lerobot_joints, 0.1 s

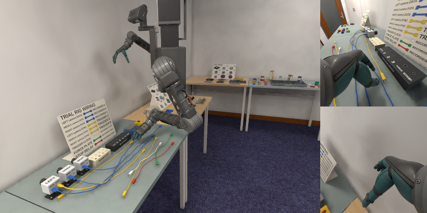R joints 111 89 -73 130 -90 91 -140, 399 -352 552, 0 0 -100, 100 0 0, 96, tips 15 -12 123, 21 106 124, 4 106 125, -13 107 122. L joints -30 10 -50 112 -66 -79 130, 259 50 48, 47 -21 -86, -46 -89 -3, 16, tips 15 -25 124, 15 -68 125, 6 -44 74, -10 -40 66. Torso joints 496. Base. Camera 24 1303 681, 4 -95 -30, -100 -3 -4
{"right_j1.pos": 110.6, "right_j2.pos": 89.2, "right_j3.pos": -72.7, "right_j4.pos": 129.7, "right_j5.pos": -89.6, "right_j6.pos": 90.9, "right_j7.pos": -139.5, "right_grip.pos": 100, "right_thumb_x.pos": 14.9, "right_thumb_y.pos": -12.1, "right_thumb_z.pos": 123.1, "right_index_x.pos": 21.1, "right_index_y.pos": 105.7, "right_index_z.pos": 124.2, "right_middle_x.pos": 3.9, "right_middle_y.pos": 106.3, "right_middle_z.pos": 125.3, "right_ring_x.pos": -12.5, "right_ring_y.pos": 106.7, "right_ring_z.pos": 121.6, "left_j1.pos": -30.5, "left_j2.pos": 9.5, "left_j3.pos": -50.5, "left_j4.pos": 112.3, "left_j5.pos": -66.0, "left_j6.pos": -79.2, "left_j7.pos": 130.1, "left_grip.pos": 16, "left_thumb_x.pos": 14.7, "left_thumb_y.pos": -25.2, "left_thumb_z.pos": 124.4, "left_index_x.pos": 15.4, "left_index_y.pos": -68.2, "left_index_z.pos": 125.3, "left_middle_x.pos": 6.3, "left_middle_y.pos": -43.6, "left_middle_z.pos": 74.5, "left_ring_x.pos": -9.9, "left_ring_y.pos": -40.1, "left_ring_z.pos": 66.3, "t1.pos": 495.5, "forward.pos": 0.0, "left.pos": 0.0, "turn_left.pos": 0.0}

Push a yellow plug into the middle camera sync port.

{"right_j1.pos": 110.6, "right_j2.pos": 89.1, "right_j3.pos": -72.7, "right_j4.pos": 129.7, "right_j5.pos": -89.6, "right_j6.pos": 90.9, "right_j7.pos": -139.6, "right_grip.pos": 100, "right_thumb_x.pos": 14.9, "right_thumb_y.pos": -12.0, "right_thumb_z.pos": 123.1, "right_index_x.pos": 21.1, "right_index_y.pos": 105.6, "right_index_z.pos": 124.3, "right_middle_x.pos": 3.9, "right_middle_y.pos": 106.3, "right_middle_z.pos": 125.3, "right_ring_x.pos": -12.6, "right_ring_y.pos": 106.7, "right_ring_z.pos": 121.6, "left_j1.pos": -29.6, "left_j2.pos": 8.8, "left_j3.pos": -50.2, "left_j4.pos": 111.5, "left_j5.pos": -65.6, "left_j6.pos": -78.9, "left_j7.pos": 129.7, "left_grip.pos": 16, "left_thumb_x.pos": 14.8, "left_thumb_y.pos": -25.1, "left_thumb_z.pos": 124.4, "left_index_x.pos": 15.3, "left_index_y.pos": -68.4, "left_index_z.pos": 125.3, "left_middle_x.pos": 6.2, "left_middle_y.pos": -43.5, "left_middle_z.pos": 74.5, "left_ring_x.pos": -10.0, "left_ring_y.pos": -40.1, "left_ring_z.pos": 66.4, "t1.pos": 495.4, "forward.pos": 0.1, "left.pos": 0.0, "turn_left.pos": 0.0}
